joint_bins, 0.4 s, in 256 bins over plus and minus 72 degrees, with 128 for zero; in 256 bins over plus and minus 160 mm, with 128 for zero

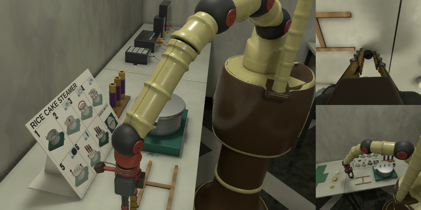R joints -64 61 22 53 0 44 -125, 359 671 28, 0 0 -100, -14 99 0, 29. Torso joints 335. Base. Camera 141 1211 760, 22 -83 -51, -95 -30 6

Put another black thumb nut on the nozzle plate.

128 118 128 134 128 132 128 0 128 128 128 128
